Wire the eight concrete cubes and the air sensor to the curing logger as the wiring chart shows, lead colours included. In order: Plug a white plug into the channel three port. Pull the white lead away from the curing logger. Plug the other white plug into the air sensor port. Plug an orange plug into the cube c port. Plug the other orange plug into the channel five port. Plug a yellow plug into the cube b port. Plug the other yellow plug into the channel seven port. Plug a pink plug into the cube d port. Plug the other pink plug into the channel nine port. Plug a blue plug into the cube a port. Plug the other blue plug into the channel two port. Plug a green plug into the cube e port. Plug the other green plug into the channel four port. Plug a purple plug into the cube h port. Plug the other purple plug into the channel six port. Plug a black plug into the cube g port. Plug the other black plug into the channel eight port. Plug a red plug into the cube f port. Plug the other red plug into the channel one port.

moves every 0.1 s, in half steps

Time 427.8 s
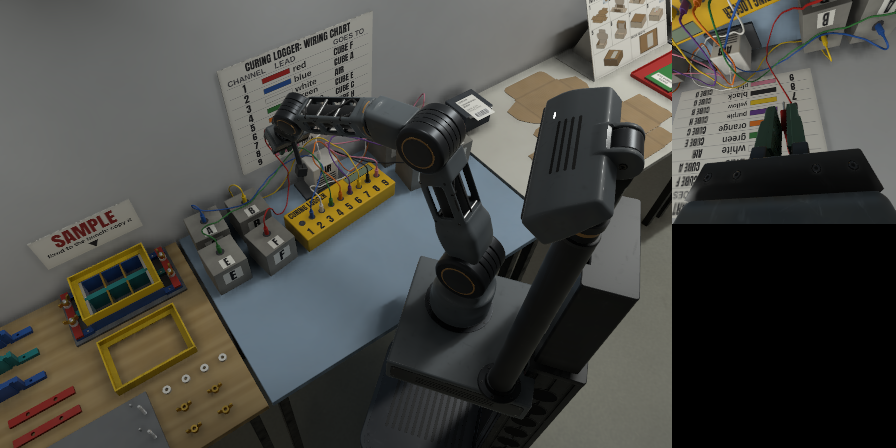C552 R460729495475587543415501448011e538660426

R521598474500506500500
R521598472500506500500
R521600474500506500500
R517602477
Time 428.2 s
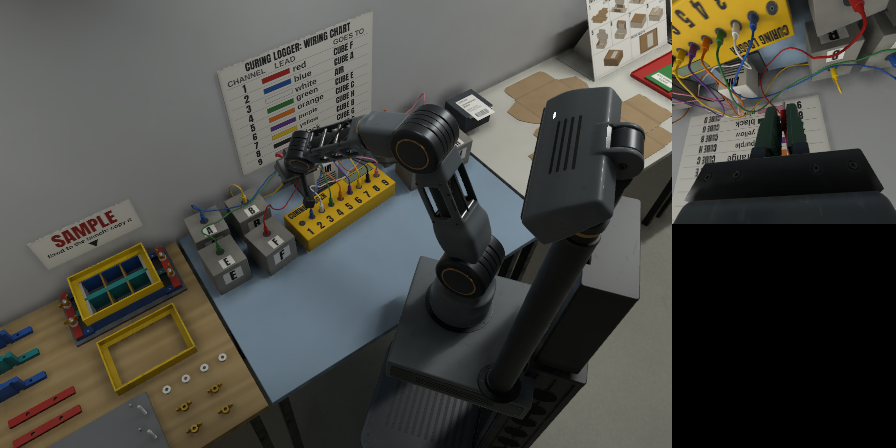C552 R465750490477587544412501452011e535661427

R513602482500502500500
R511600485
R508592486
R508582488
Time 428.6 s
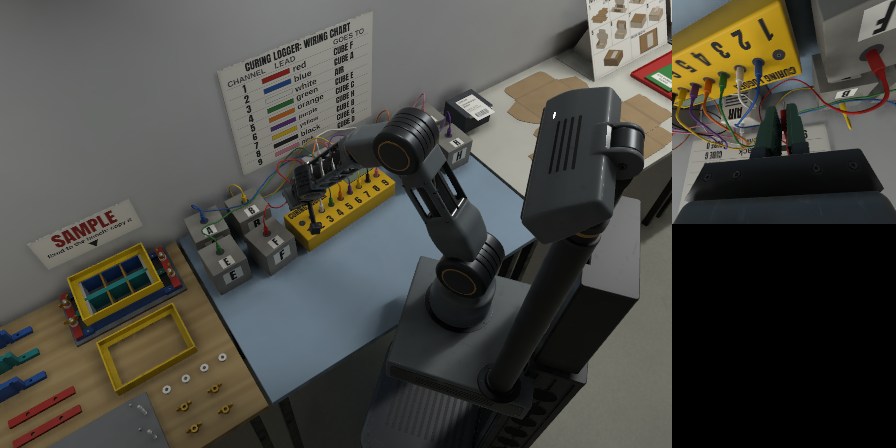C552 R467771486477587545412501452011e527666432

R505568494
R503554497
R503536499
R501524498
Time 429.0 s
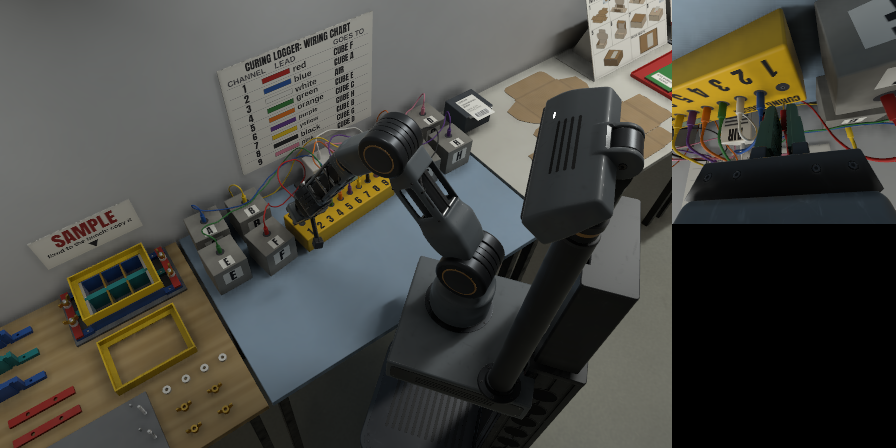C552 R468783485477587545412501452011e521672435

R499512497
R498506499
hold
hold
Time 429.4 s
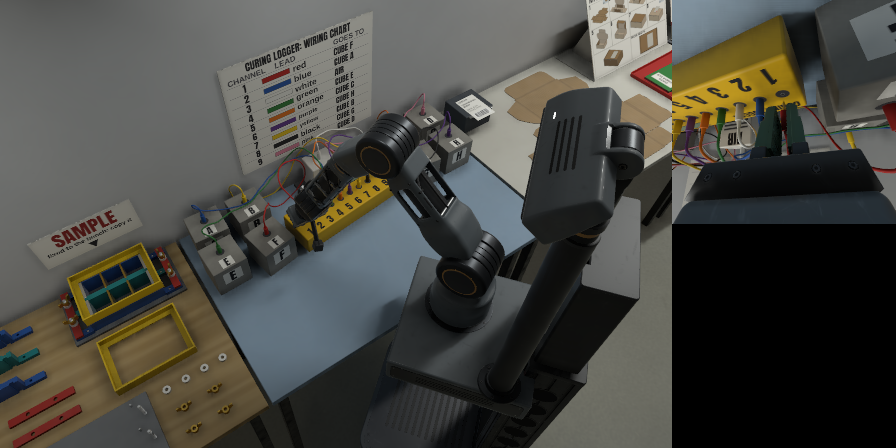C552 R468785485477587545412501453011e520673436

hold
hold
R502500501
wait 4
R500502500
R500506500497502501500
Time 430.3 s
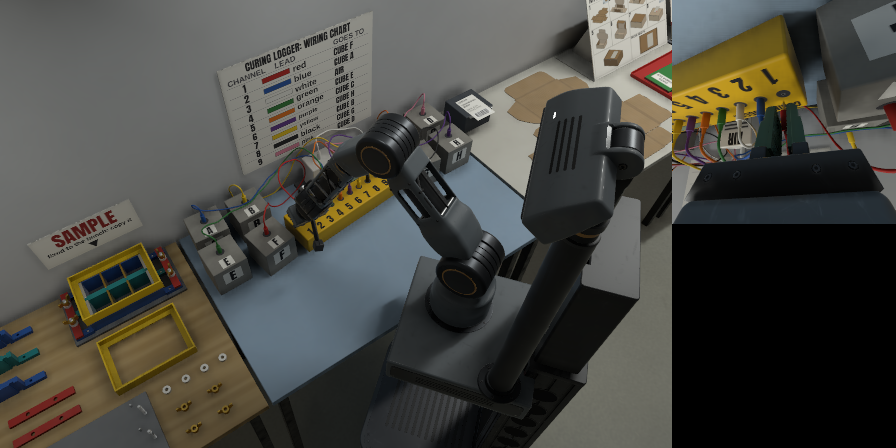C552 R468785485477587545412501453011e520673436

R500508500
R500510500
R500510500
R500510500
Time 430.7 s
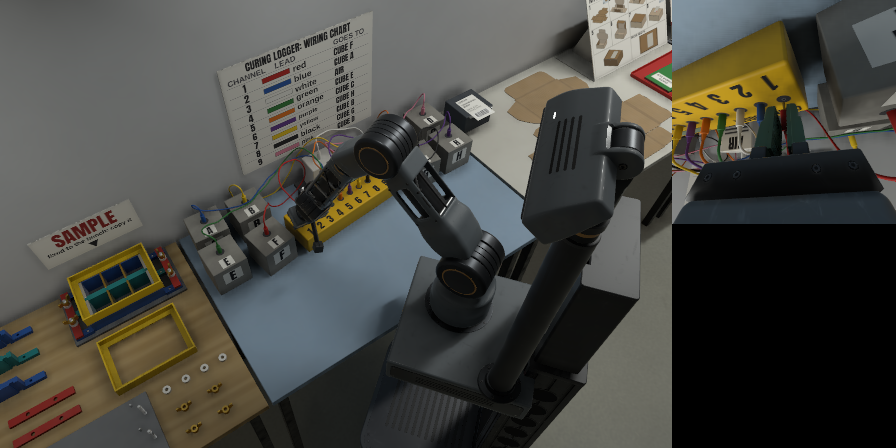C552 R468787485477587544412500453011e519674437

R500510500
R502510501
R502508501
R502506501
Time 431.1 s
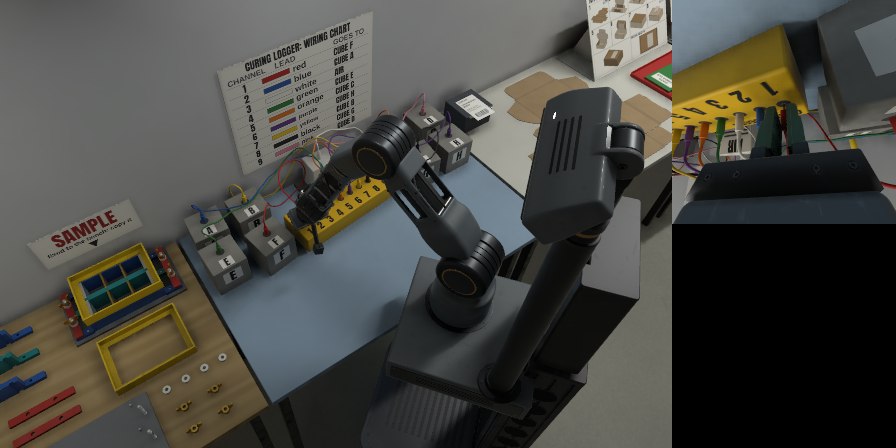C552 R468789485477587544412500453011e518675437

hold
hold
R502504501
R502506501
R502510501
